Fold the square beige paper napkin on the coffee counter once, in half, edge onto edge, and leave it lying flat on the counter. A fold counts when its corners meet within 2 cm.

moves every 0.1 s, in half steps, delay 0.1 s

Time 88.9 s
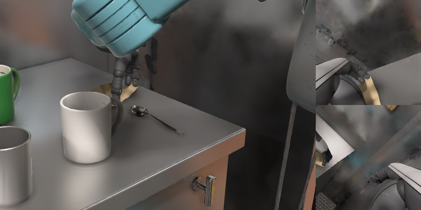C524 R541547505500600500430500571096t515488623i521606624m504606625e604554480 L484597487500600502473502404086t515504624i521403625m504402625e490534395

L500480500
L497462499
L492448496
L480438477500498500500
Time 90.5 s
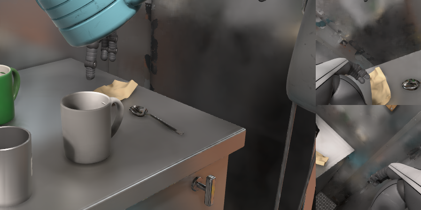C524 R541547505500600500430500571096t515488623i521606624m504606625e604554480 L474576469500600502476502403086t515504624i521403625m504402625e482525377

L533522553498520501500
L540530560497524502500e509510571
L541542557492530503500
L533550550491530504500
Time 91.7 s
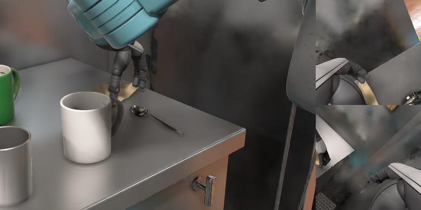C524 R541547505500600500430500571096t515488623i521606624m504606625e604554480 L486596485499600499454499411087t515504624i521403625m504402625e490532398

L500508500
L500506500
hold
hold
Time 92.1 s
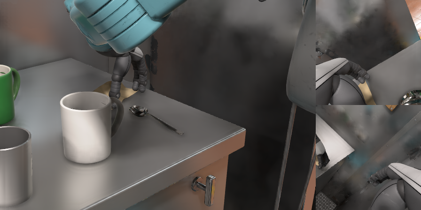C524 R541547505500600500429500571096t515488623i521606624m504606625e604554480 L486598485500600501454501411087t515504624i521403625m504403625e490533398

L500492500
L500480500
L496462498502500499500
L491446494
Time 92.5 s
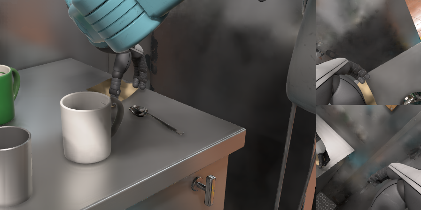C524 R541547505500600500429500571096t515488623i521606624m504606625e604554480 L486594485500600501454501411087t515504624i521403625m504402625e489532397

L481436482502496499500
L469434468502492499500
L459442450500490500500
L457452440500492500500
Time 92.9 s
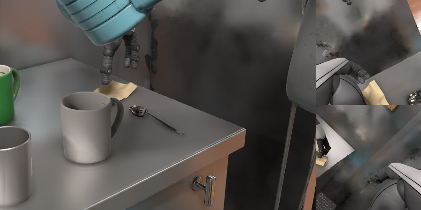C524 R541547505500600500429500571096t515488623i521606624m504606625e604554480 L480580478500600502458502409087t515504624i521403625m504402625e484527388

L463468441499494498500
L472482451499494498500
L484492472e491486472
hold
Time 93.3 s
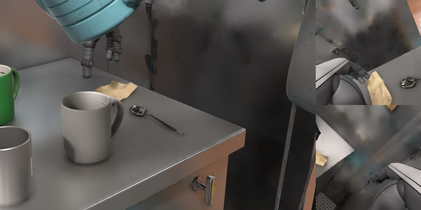C524 R541547505500600500430500571096t515488623i521606624m504606625e604554480 L474576468501600502462502408087t515504624i521403625m504402625e481524378

hold
hold
L513508520500502500500
L526518543500504500500
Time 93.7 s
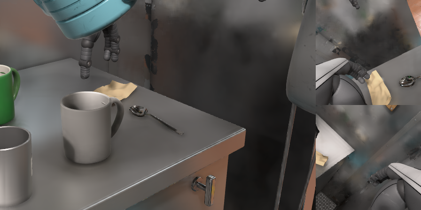C524 R541547505500600500430500571096t515488623i521606624m504606625e604554480 L474576469501600502461502408087t515504624i521403625m504402625e481524379

L536528558498506501500
L538536561496510501500
L538544557491516497500
L532552548487518492500
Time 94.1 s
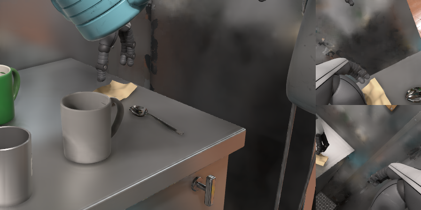C524 R541547505500600500430500571096t515488623i521606624m504606625e604554480 L482583481502600498455499411087t515504624i521403625m504402625e485527394

L520550530489512495500
L508546509
L502534499500498500500
L502526496503494498500
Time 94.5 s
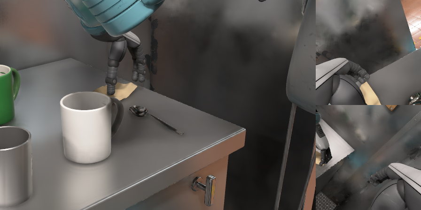C524 R541547505500600500430500571096t515488623i521606624m504606625e604554480 L485593485504600493450496413087t515504624i521403625m504402625e489530403

L502522499506494498500
L501520497508494497500
L499516498
L499512498
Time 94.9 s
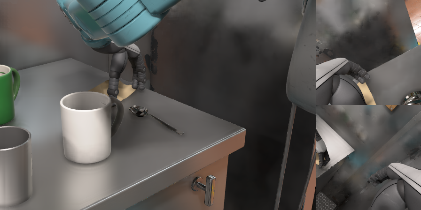C524 R541547505500600500430500571096t515488623i521606624m504606625e604554480 L485597485506600497454500411087t515504624i521403625m504402625e490532401

L501506502502500499500
hold
hold
hold
Lt500497500i500501500m500501500
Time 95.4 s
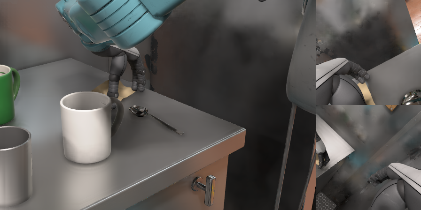C524 R541547505500600500429500571096t515488623i521606624m504606625e604554480 L485598485507600498454501411087t515504624i521403625m504403625e491532401

Lt500495501i500504501m500502501
Lt500491501i499507501m500504500
Lt500488501i499508501m500505500
hold
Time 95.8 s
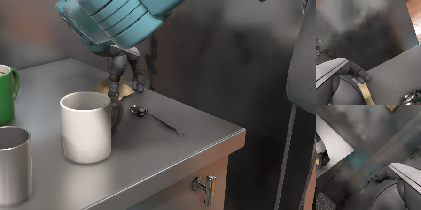C524 R541547505500600500429500571096t515488623i521606624m504606625e604554480 L485598485507600498454501411077t515499625i521409626m504405625e491532401

Lt500491500i500504500m500505500
hold
Lt500494500i500503500m500504500
L502500499m500504500
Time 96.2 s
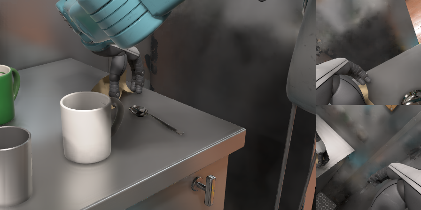C524 R541547505500600500429500571096t515488623i521606624m504606625e604554480 L485597485507600498454501411066t515493625i521413626m504408625e490532401

L502492499t500498500i500501499m500504500
L500478500501500502500
L497458499506498508500i500500499m500503500
L494442494508498512500t500506499i500495500m500498500
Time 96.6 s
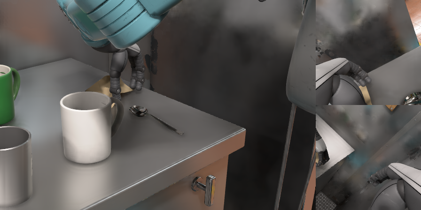C524 R541547505500600500429500571096t515488623i521606624m504606625e604554480 L485593485504600499454501411062t515490625i521415625m504412625e489531398

L483434478506496508500t500510499i500492500m500494500
L479446476501496502500
L486474486502496499500t500505500
hold
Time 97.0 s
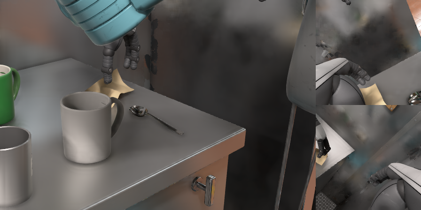C524 R541547505500600500429500571096t515488623i521606624m504606625e604554480 L482583481501600502456502410078t515500624i521407625m504407625e485528391

hold
L479478468500496500500
L457456440500492500500
L456460431499492498500
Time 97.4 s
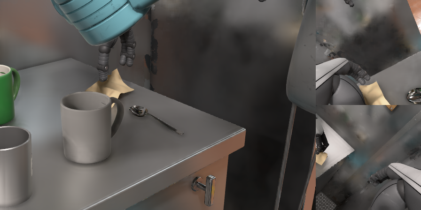C524 R541547505500600500429500571096t515488623i521606624m504606625e604554480 L477578475500600502459502409078t515500624i521407625m504407625e483526384

L469478443499494498500
L483490468
hold
L499500498
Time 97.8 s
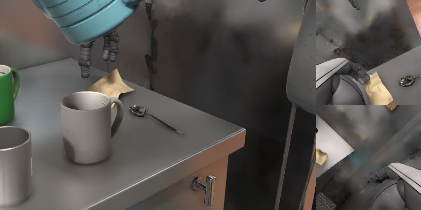C524 R541547505500600500430500571096t515488623i521606624m504606625e604554480 L473575467501600502462502408078t515500624i521407625m504407625e481524377

hold
L501500504
L501502523500502500500
L501506548500504500500
L501516567503504501500
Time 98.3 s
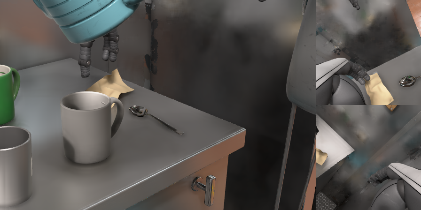C524 R541547505500600500430500571096t515488623i521606624m504606625e604554480 L473575470501600502461502408078t515500624i521407625m504407625e482525382

L502524571506504498500
L505530562511504495500
L505532547513504494500
L503522527
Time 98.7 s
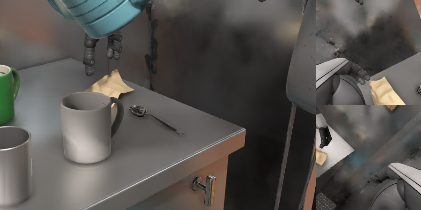C524 R541547505500600500430500571096t515488623i521606624m504606625e604554480 L474581484504600507458508410078t515500624i521407625m504407625e485528395

hold
L500500500501500502500
hold
Lt500497500i500503500m500503500
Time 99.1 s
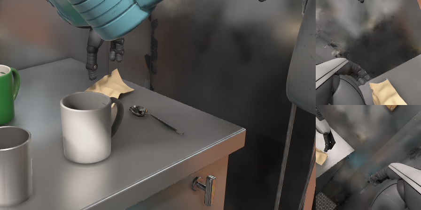C524 R541547505500600500430500571096t515488623i521606624m504606625e604554480 L474582486505599510457511410078t515500624i521407625m504407625e486528396

L500500500500492500500t500492500i500509500m500509500
L502498499500484500500t500488500i500513500m500512500
L503496498499474498500t500488500i500512500m500512500
L503494498497468499500t500489500i500512500m500512500
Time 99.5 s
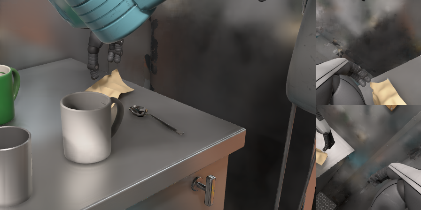C524 R541547505500600500429500571096t515488623i521606624m504606625e604554480 L475582486504599510465510407059t515491624i521417625m504416625e486529393

L507494500500464500500t500490500i500512500m500512500
L507496500500464500500t500490500i500512500m500512500
L507496500499464498500t500490500i500512500m500512500e500502478
L506498498499464498500t500490500i500505500m500505500
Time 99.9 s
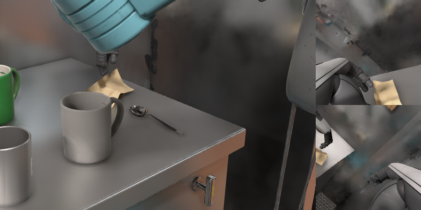C524 R541547505500600500429500571096t515488623i521606624m504606625e604554480 L476581486502600510490510401032t515479625i521432625m504431625e486530388

L506500498500464500500t500490500i500505500m500505500
L508504497497462499500t500497499i500504499
L506504498499462498500t501489496i500511497m500507498
L504506499500464500500t500499500i501500500m500500499
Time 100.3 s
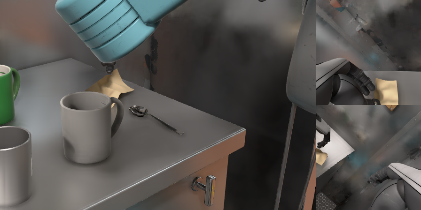C524 R541547505500600500429500571096t515488623i521606624m504606625e604554480 L477581485500600508517508402016t515470624i521439625m504438625e488534386

L504506499500464500500t500492498i500503499m500501499
L503508501497462499500t499505502i500495502m500498501
L503508501497462499500t500501501i500499501
L501506502500464500500t501495499i500504499m500502500
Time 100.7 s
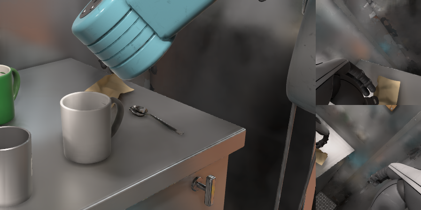C524 R541547505500600500430500571096t515488623i521606624m504606625e604554480 L478583485498600507542507410011t515466623i521441625m504439625e493539387

L502506499500464500500t500501500i500499500m500500501
L502508499498464501500t500502501
L502508499498464501500
L501508502498464501500
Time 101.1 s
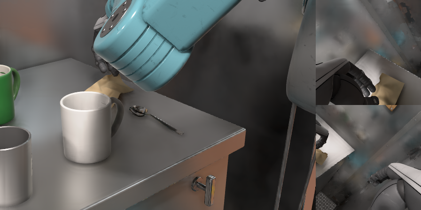C524 R541547505500600500430500571096t515488623i521606624m504606625e604554480 L478584485496600506565507424012t515467624i521440625m504439626e499543391

L501508502497464499500
L501508502499464498500e521510527
L502508499500464500500e519508528
L500508500498464501500
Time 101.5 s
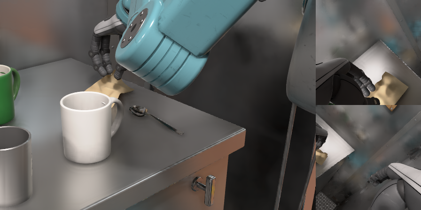C524 R541547505500600500430500571096t515488623i521606624m504606625e604554480 L478586485495600504582506444014t515468625i521439625m504439626e504546397

L501512502498472501500
L501514502498482501500
L502512499500490500500
hold
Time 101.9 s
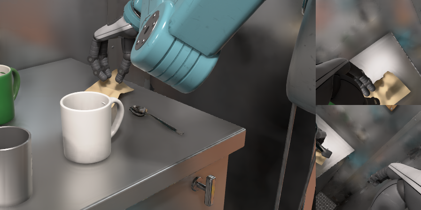C524 R541547505500600500430500571096t515488623i521606624m504606625e604554480 L478588485494600502591506460014t515468625i521439625m504439626e507547401

L500500500
hold
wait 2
L497510502499500498500t500505499i500495500m500495499
L494520502t500510499i500489500m500490499
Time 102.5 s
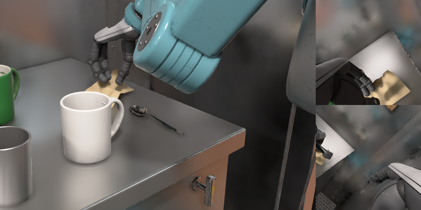C524 R541547505500600500430500571096t515488623i521606624m504606625e604554480 L478589485495600503592506460014t515468625i521439625m504438626e507547401

L492526503498500497500t500511500i500489500m500489500
L491528504497500495500i500492500
L492526503
L497522502500500500500
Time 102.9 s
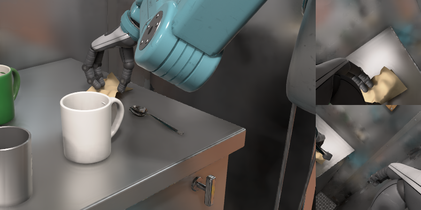C524 R541547505500600500430500571096t515488623i521606624m504606625e604554480 L476594486497600501592503460036t515479624i521427625m504427625e508547402

L500516500502500503500
L500510500
hold
hold
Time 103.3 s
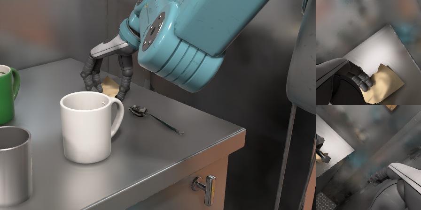C524 R541547505500600500430500571096t515488623i521606624m504606625e604554480 L476597486496600501592504461038t515479624i521427625m504427625e508547402

hold
L502490499502500503500
L503478498504500507500
L503466498503500508500
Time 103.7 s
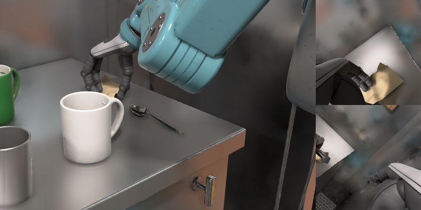C524 R541547505500600500429500571096t515488623i521606624m504606625e604554480 L476595486494600503592507461038t515479624i521427625m504427625e508548401

L503460498503500508500
L502462499505500511500
L502472499506500513500
L502484499
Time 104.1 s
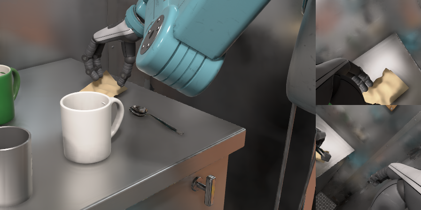C524 R541547505500600500429500571096t515488623i521606624m504606625e604554480 L476587486486599507591515461038t515479624i521427625m504427625e508548399

hold
hold
hold
L496500501501500504500t500494500i500505500m500506500
L490502499502500506500i500511500m500511500
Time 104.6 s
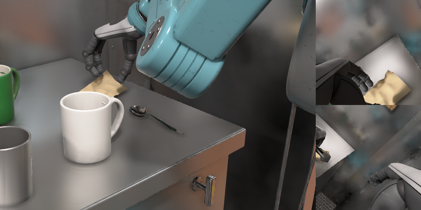C524 R541547505500600500430500571096t515488623i521606624m504606625e604554480 L476587486485599507591517461037t515479625i521427625m504427625e508548399

L488510501t500494500i500511500m500508500
L489518502t500495500i500505500m500506500
L492524503t500495500i500503500e497498502
L497528502t500495500i500501500
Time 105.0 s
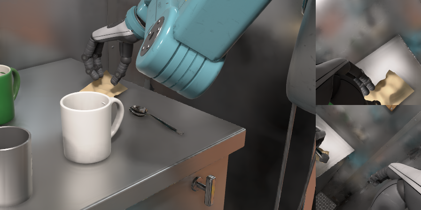C524 R541547505500600500430500571096t515488623i521606624m504606625e604554480 L474589486483598507590519461020t515472625i521437625m504437626e508548399

L498530501498500497500t500496499i500504499m500502499
L500530500498500494500t500498500i500501500m500501500
L498522501502500499500
L500516500502502503500i500498500
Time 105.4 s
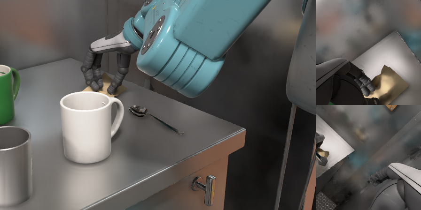C524 R541547505500600500430500571096t515488623i521606624m504606625e604554480 L474595486485599507591517461014t515468624i521439625m504439625e509548400

L502510499502502506500i500499500
L500506500t500501500
L500504500
hold
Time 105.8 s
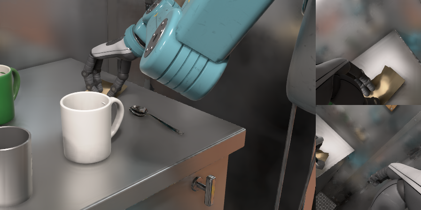C524 R541547505500600500429500571096t515488623i521606624m504606625e604554480 L474597486482598508590520461014t515467624i521438625m504439626e509549399

hold
L497494499498498497500t500502500
L497480499497498492500
L498462501498500494500
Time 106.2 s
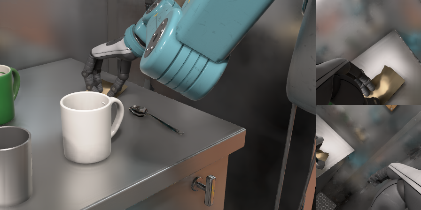C524 R541547505500600500429500571096t515488623i521606624m504606625e604554480 L474596486483598507590518461015t515468624i521438625m504439626e509548400

L502454499498504497500
L499452496496516498500t500499500
L496456491495528496500
L495462482494534494500e456478460
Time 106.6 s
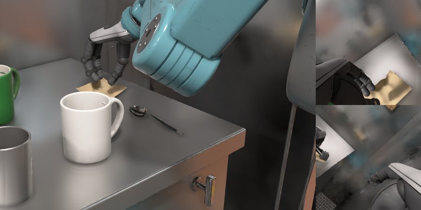C524 R541547505500600500429500571096t515488623i521606624m504606625e604554480 L474587486487599506588514454015t515469624i521438625m504439626e504546397

L498466475496536493500
L499470469496538493500
L501476466494538494500
L500480464494536494500
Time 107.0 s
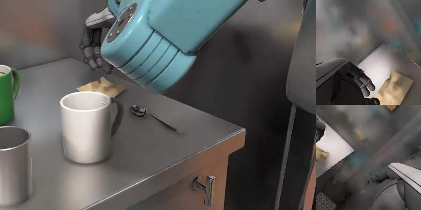C524 R541547505500600500429500571096t515488623i521606624m504606625e604554480 L474580480492600505572509432015t515468624i521438625m504439626e496541386

L501484461493536493500
L501488458494536492500
L502490460496536493500
L501494466497532495500
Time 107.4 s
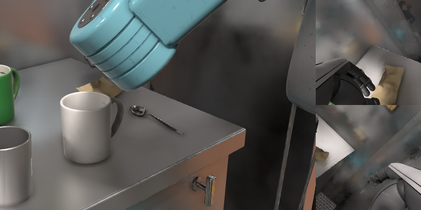C524 R541547505500600500429500571096t515488623i521606624m504606625e604554480 L474577472498600502552503415015t515468624i521438625m504439626e490535376

L501496473495524496500
L500498486498512497500
L501500497499504498500
L500500500
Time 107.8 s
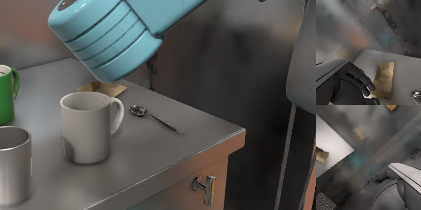C524 R541547505500600500429500571096t515488623i521606624m504606625e604554480 L474576467500600500539500408015t515468624i521438625m504439626e488532372

hold
L500500500500502500500t500503500i500497500m500497500
L497500499500508500500t500509500i500492500m500491500
L493500497500516500500t500514500i500487500m500486500
